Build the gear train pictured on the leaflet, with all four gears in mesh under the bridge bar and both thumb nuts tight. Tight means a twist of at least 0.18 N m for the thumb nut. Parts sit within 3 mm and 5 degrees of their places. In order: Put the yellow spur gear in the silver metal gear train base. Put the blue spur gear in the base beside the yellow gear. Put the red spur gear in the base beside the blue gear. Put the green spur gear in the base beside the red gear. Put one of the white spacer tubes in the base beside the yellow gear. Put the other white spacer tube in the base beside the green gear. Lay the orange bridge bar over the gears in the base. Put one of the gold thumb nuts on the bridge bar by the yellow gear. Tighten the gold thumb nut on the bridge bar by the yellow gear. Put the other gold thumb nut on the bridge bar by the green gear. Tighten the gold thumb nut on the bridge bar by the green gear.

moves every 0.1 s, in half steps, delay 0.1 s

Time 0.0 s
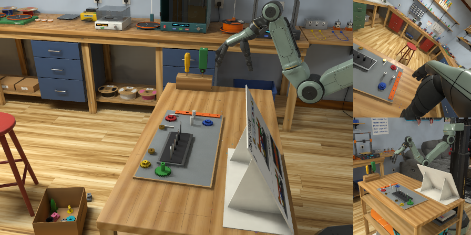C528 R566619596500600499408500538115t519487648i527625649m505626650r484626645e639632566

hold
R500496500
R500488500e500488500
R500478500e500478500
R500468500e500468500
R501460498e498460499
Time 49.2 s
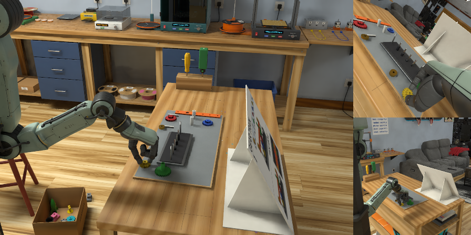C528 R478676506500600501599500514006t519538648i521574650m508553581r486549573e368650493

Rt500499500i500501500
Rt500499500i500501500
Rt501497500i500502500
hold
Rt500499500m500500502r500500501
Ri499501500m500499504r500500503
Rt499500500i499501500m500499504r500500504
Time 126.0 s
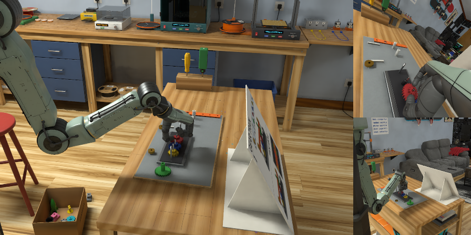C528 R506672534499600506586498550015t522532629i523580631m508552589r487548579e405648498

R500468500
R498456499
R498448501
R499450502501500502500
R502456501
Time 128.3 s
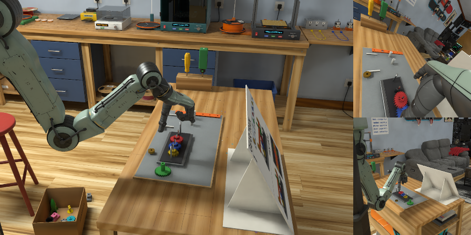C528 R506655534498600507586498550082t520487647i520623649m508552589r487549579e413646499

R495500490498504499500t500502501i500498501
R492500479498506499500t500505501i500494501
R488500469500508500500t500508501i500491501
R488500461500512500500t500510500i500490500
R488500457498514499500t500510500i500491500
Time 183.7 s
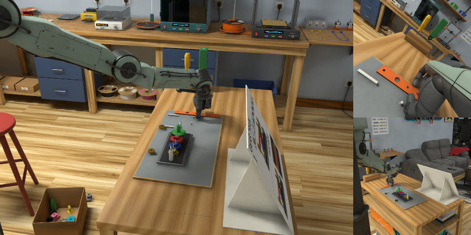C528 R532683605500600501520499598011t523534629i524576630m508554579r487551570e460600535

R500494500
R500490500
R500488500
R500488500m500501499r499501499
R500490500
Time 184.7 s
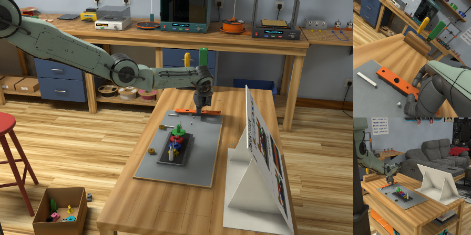C528 R532679605500600501520499598011t522534629i523576630m508554576r486552567e458603534

R500494500
R500494500
R500494500
R500494500
R498494499
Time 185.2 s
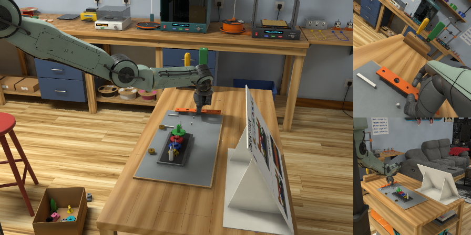C528 R532678605500600501520499598011t522534629i523576630m508554576r486552567e457604534

R498492499
hold
R500494500
R500494500
hold
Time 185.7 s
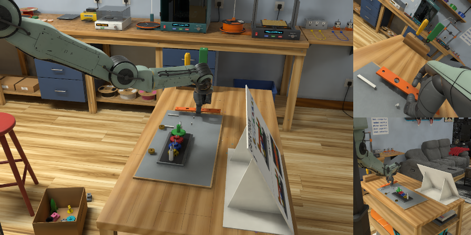C528 R532677605500600501520499598011t522534629i523576630m508554576r486552567e457605534

hold
R499494496500506500500
R496488491499512502500
R492484485501518502500
R490478483501524502500
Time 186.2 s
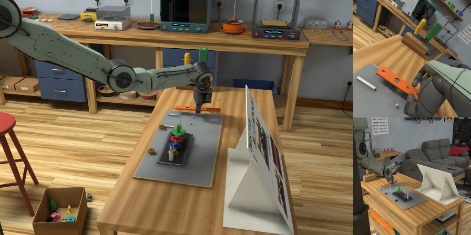C528 R532675604499600501524499597011t522534629i523576630m508554576r486552567e455609532

R489476480499526504500
R491476481499526504500
R492480479499524502500
R490480478499524502500
R488478476501524504500
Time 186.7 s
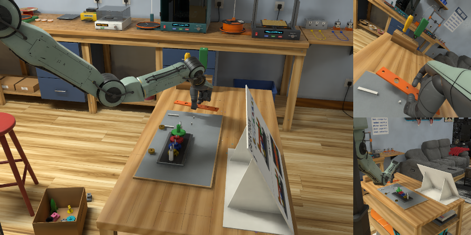C528 R529669599498600502547499588011t522534629i523576630m508554576r486552567e446620528

R487480473499524504500
R488486471499526502500
R488488471500526500500
R487490467499524502500
R485490464498524501500
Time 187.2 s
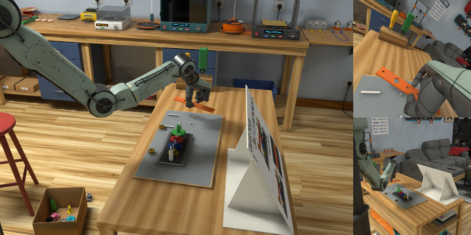C528 R526664592496600504565499576011t522534629i523576630m508554576r486552567e438628524

R486490463498524499500
R486488463500524500500
R484490462499524502500
R482492461498526501500
R484492462498526499500
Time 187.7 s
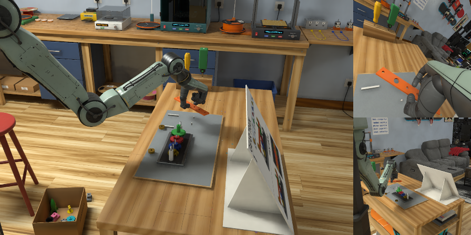C528 R522661582497600505581500558011t522534629i523576630m508554576r486552567e430635519

R483492464498524499500
R484492462498524501500
R485492460499524502500
R485494458499522502500
R485494458498522499500
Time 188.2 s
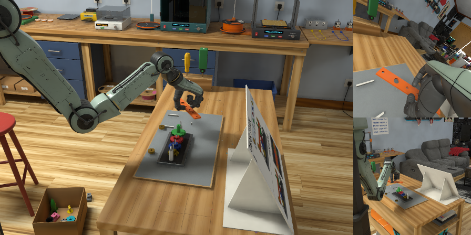C528 R517659570498600505594500534011t522534629i524576630m508554576r486552567e423639516

R484496456498520499500
R484498456498518501500
R484500454499518502500
R486498454500518500500
R484500454498518501500
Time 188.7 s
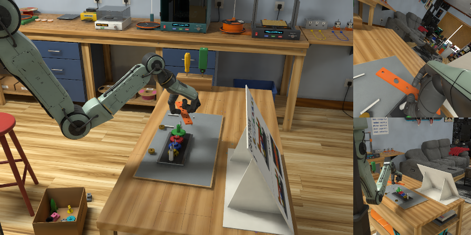C528 R513657558499600505599500516011t522534629i524576630m508554576r486552567e417643512

R484500454498518501500
R486502454500518500500
R488502455500518500500
R486504454498518501500
R488502457498518501500
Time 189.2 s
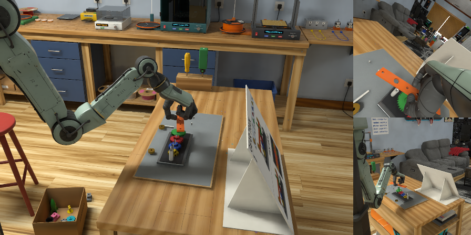C528 R509658545500600506600500498011t522534629i524576630m508554576r486552567e411645507

R489504459500518500500
R491504460500518500500
R490508462498514499500
R491510466498508499500
R495510476499504502500
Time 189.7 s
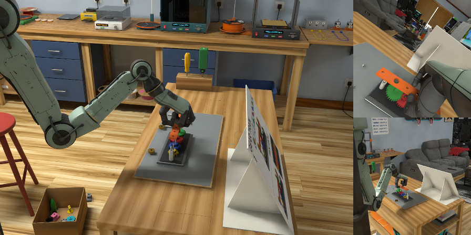C528 R507659534501600505598500482011t522534629i524576630m508554576r486552567e406647504

R498510487
R498508493
hold
R499500502
R499500502
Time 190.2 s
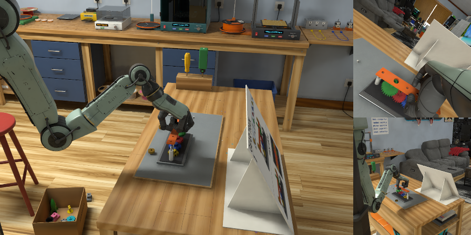C528 R505661530500600505598501480011t522534629i524576630m508554576r486552567e405648502

hold
hold
R500500500501500498500
R502502501502500499500
R502502501504500499500
R500500500504500499500
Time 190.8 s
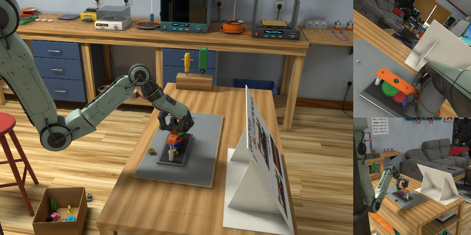C528 R505661530501600505598500480011t522534629i524576630m508554576r486552567e404648502

R499500502505500497500
hold
R500500500502500499500
hold
hold
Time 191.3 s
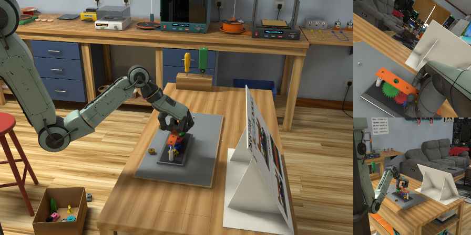C528 R506662530502600509598499480011t522534629i524576630m508554576r486552567e403648501

hold
R500500500499500502500
R498502499
R500502500501500502500
R500502500
hold
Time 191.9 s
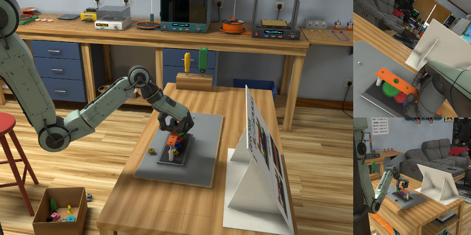C528 R506662530501600510598501480011t522534629i524576630m508554576r486552567e403648502

hold
R500502500
R500504500
R500504500
R501502498
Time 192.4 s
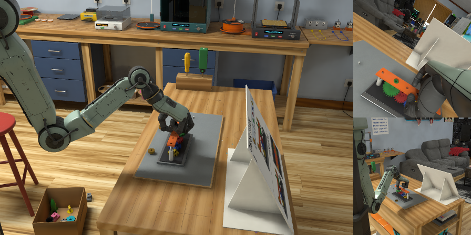C528 R506663530501600510598501480011t522534629i524576630m508554576r486552567e403648501

hold
hold
hold
R499502502
Rt501508496i501492497
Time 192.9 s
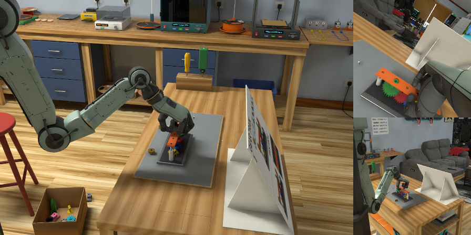C528 R506663530501600510598501480011t522534629i524576630m508554576r486552567e403648501

R499502502
R499502502
R500504500
hold
R498502499
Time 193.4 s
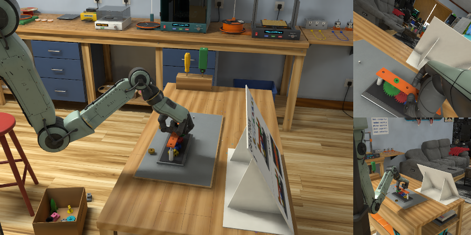C528 R506664530501600510598501480011t523535629i523576631m508554576r486552567e403648501

R498502501
R499502502
R500502500
R500502500
R500504500
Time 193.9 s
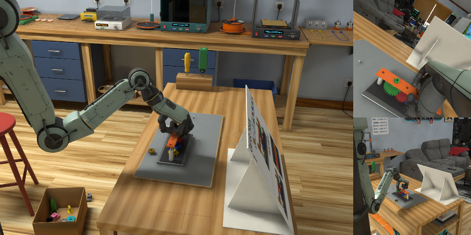C528 R505665531501600510598501480011t523535629i523576631m508554576r486552567e402648501

R500506500
R498506499
R498506499
R499504502
R499504502
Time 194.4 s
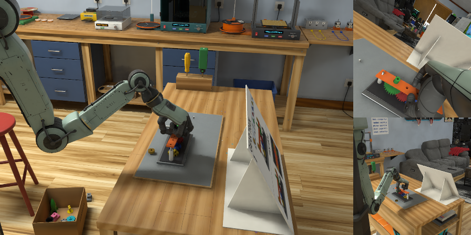C528 R505666531501600510598501480011t523535629i523576631m508554576r486552567e401648501

hold
R500500500
hold
hold
hold
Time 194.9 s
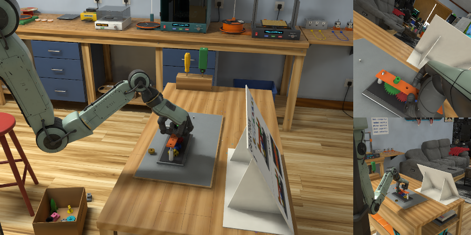C528 R505666531501600510598501480011t523535629i523576631m508554576r486552567e401648501

hold
hold
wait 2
R502500499499498498500
hold
R502500499499498498500
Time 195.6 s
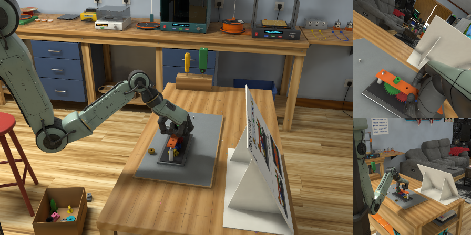C528 R505666531501600509598500480011t523535629i523576631m508554576r486552567e401648501

hold
R500500500501500498500
R500500500501500498500
hold
hold
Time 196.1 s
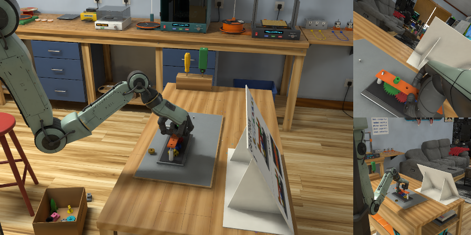C528 R506666530503600509598499481011t523535629i523576631m508554576r486552567e400649501

hold
R500502500
R498504499502500499500
Ri502491496
R501502498502500499500
R500502500503500497500
R500504500505500497500
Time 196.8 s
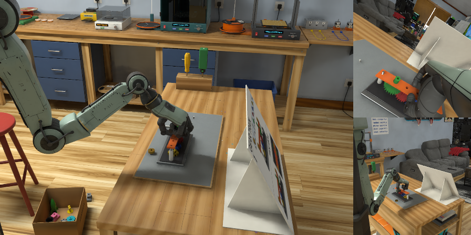C528 R506667530504599511598498481011t523535629i524576631m508554576r486552567e399649500

R500504500
R500504500502500501500
R499502502502500501500
hold
hold
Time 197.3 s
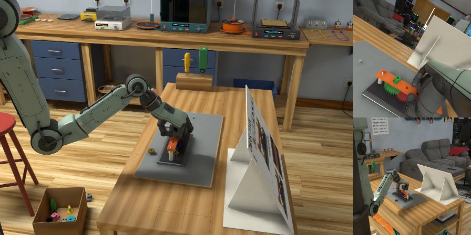C528 R506668530505599514598498481011t523535629i524576631m508554576r486552567e398649499

hold
R500502500502500499500
R500504500
R500502500502500499500
R499504502502500501500
R499504502502500501500
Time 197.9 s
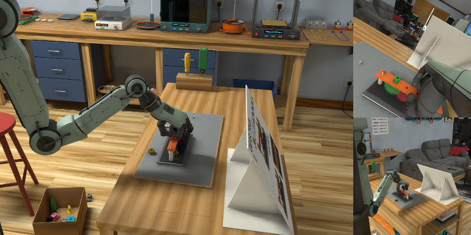C528 R506668530506599515598497481011t523535629i524576631m508554576r486552567e397649499

hold
R499506502
hold
R500500500
hold
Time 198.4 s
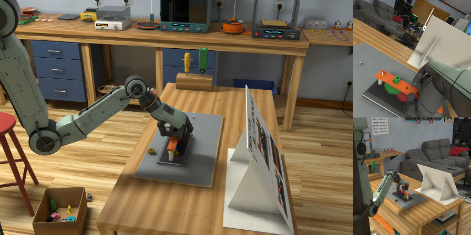C528 R505668531506598516598497481011t523535628i524576631m508554576r486552567e397649499

R502500501
hold
hold
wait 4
R502502501
R502504501502500501500t500507497i501491495
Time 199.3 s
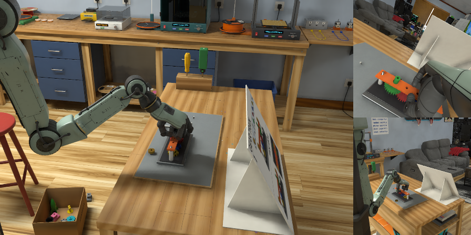C528 R506668530506598516598497481011t523535629i524576631m508554576r486552567e397649499

R500504500
R500504500502500499500
hold
R498502499
R498502499
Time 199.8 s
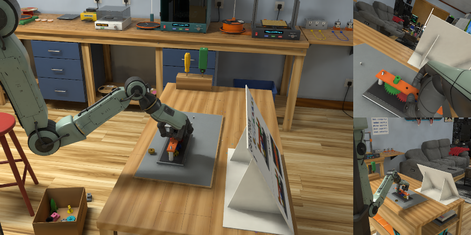C528 R506668531506598518598497481011t523535629i524576630m508554576r486552567e396649498

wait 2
Rt500505498i501494497
Rt500501499i500498499
Rt500499500i500501500
hold
Rt500498500i500501500
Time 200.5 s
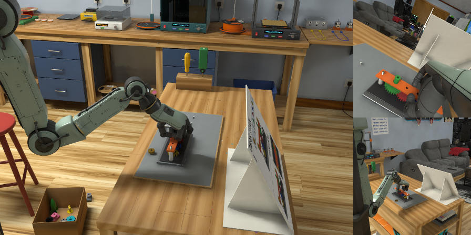C528 R505669530506598518598497481011t523535629i523576630m508554576r486552567e396650498

Rt500498500i500501500
Rt500496500i499504500
Rt500496500i499506500m500499504r500498504
R500498500m500500507r500499506
Rm500500507r501499506
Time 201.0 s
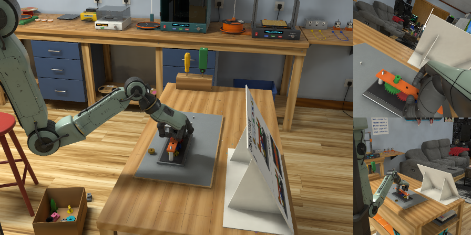C528 R505669530506598518598497481018t523530629i523581630m508554577r486551568e396650498

Rm500500507r501499507
Rm500499506
R499496502m500499505r500499505
R500492500
R500486500
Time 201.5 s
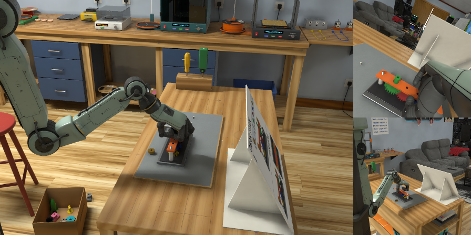C528 R505668531506598518598497481020t523529629i523583630m508553588r487549578e396650498

R500480500
R500478500
hold
R500496500
hold
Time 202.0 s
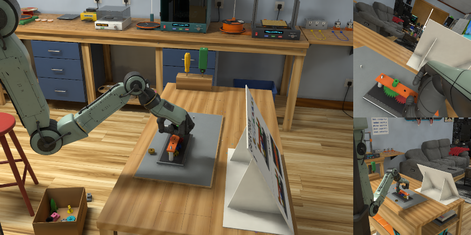C528 R505664531507598518598497481020t523529629i523583630m508553589r487549580e398649499

hold
R496498499498494501500
R492496500494486500500
R486494498490480499500
R480492496487474500500
R480492498485472502500
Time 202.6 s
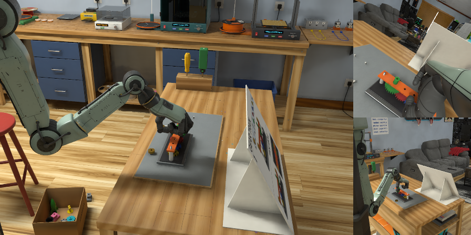C528 R503663530505599514599496490020t523529629i523583630m508553589r487549580e397649499

R480494498485470502500
R482494499487470500500
R482496499489472501500
R480500498494470500500
R480504496498468499500
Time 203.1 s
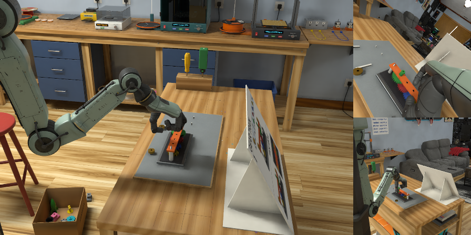C528 R498661529502600503599497516020t523529629i523583630m508553589r487549580e396649498

R479506494500468500500
R479506494501468502500
R478504496501468502500
R480504498500468500500
R480504498500470500500
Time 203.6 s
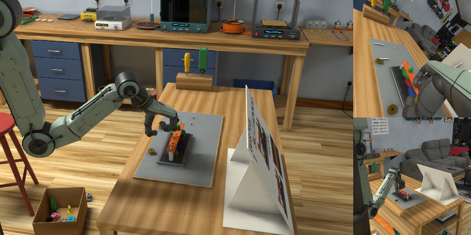C528 R491663528502600501587498548020t523529629i523583630m508553589r487549580e393650496

R480504496501470502500
R480504496501468502500
R481506494500468500500
R480506496500468500500
R480508498499468502500
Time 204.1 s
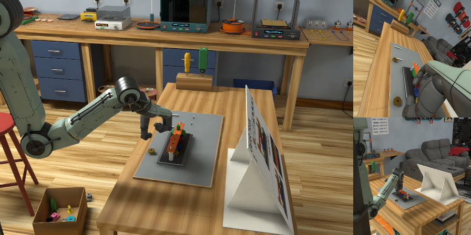C528 R485664527501600502569498573020t523529629i523583630m508553589r487549580e393650495

R484512499499470502500
R488520499500472500500
R492532498502474501500
R494538498501478502500
R498538499499482502500
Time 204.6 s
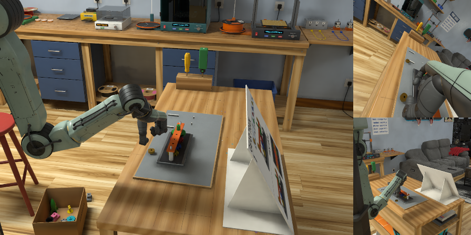C528 R481669526501600502545497589020t523529629i523583630m508553589r487549580e394650494

R500536500500484500500
R502528501500488500500
R502518501500492500500
hold
hold
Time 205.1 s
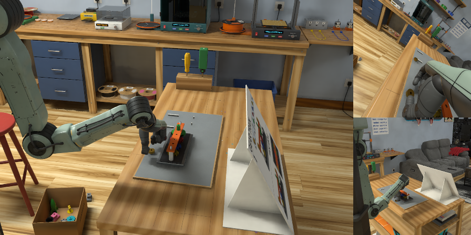C528 R481677526500600502533498594020t523529629i523583630m508553589r487549580e395650494

R500500500
hold
hold
R502504499
R505508497498498499500
R505510497
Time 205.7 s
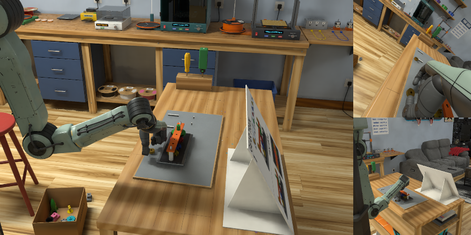C528 R481678526500600502532498595020t523529629i523583630m508553589r487549580e395650494

R504510499
R502510499
R500510500
R500510500
R500508500
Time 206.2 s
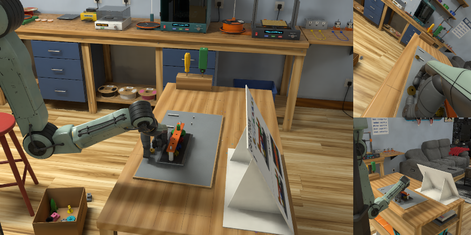C528 R482681526500600502531499595020t523529629i523583630m508553589r487549580e396650494

R499506502
R499506502
R500504500
hold
hold
Rt499502500i500498500
